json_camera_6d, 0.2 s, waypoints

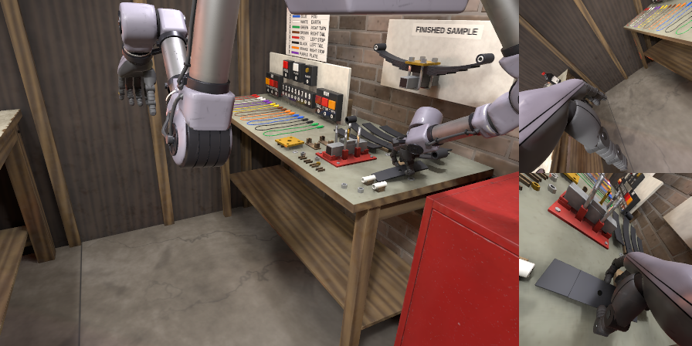R 471 -8 1147, 15 89 43, -6 -43 90, 24, tips 14 17 111, 23 68 108, 5 45 63, -12 43 56, -28 40 51. L -284 -171 887, 0 91 41, 45 37 -81, 96, tips 15 12 123, 26 -105 124, 5 -106 125, -16 -106 122, -40 -102 103. Base. Camera 1353, -1 -91 -41
{"right": {"position": [0.471, -0.008, 1.147], "rotation": [-0.987, 0.163, 0.014, -0.057, -0.427, 0.902], "gripper": 0.024, "thumb": [0.014, 0.017, 0.111], "index": [0.023, 0.068, 0.108], "middle": [0.005, 0.045, 0.063], "ring": [-0.012, 0.043, 0.056], "little": [-0.028, 0.040, 0.051]}, "left": {"position": [-0.284, -0.171, 0.887], "rotation": [0.891, -0.192, 0.412, 0.455, 0.367, -0.811], "gripper": 0.096, "thumb": [0.015, 0.012, 0.123], "index": [0.026, -0.105, 0.124], "middle": [0.005, -0.106, 0.125], "ring": [-0.016, -0.106, 0.122], "little": [-0.040, -0.102, 0.103]}, "base": [0.000, 0.000, 0.000]}

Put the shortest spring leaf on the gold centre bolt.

{"right": {"position": [0.469, -0.015, 1.162], "rotation": [-0.983, 0.180, -0.025, -0.101, -0.426, 0.899], "gripper": 0.009, "thumb": [0.019, 0.041, 0.101], "index": [0.022, 0.051, 0.101], "middle": [0.005, 0.045, 0.063], "ring": [-0.012, 0.043, 0.056], "little": [-0.028, 0.041, 0.051]}, "left": {"position": [-0.284, -0.171, 0.888], "rotation": [0.891, -0.193, 0.412, 0.454, 0.367, -0.812], "gripper": 0.096, "thumb": [0.015, 0.012, 0.123], "index": [0.026, -0.105, 0.124], "middle": [0.005, -0.106, 0.125], "ring": [-0.016, -0.106, 0.122], "little": [-0.040, -0.102, 0.103]}, "base": [0.000, 0.000, 0.000]}
